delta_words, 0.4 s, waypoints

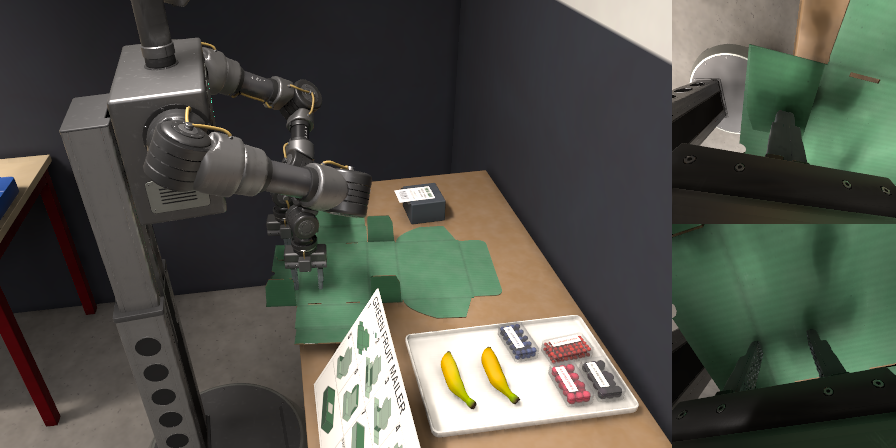R -131 1041 1287, 0 100 0, 100 0 -2, 55. L -190 1030 1429, 0 100 0, 100 0 -1, 0. Base. Camera 1835, -3 55 84, 100 5 0

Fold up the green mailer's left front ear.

R down 6 tipaway 0 open 1 L right 1 up 7 away 2 tipaway 0 open 1 B500500500
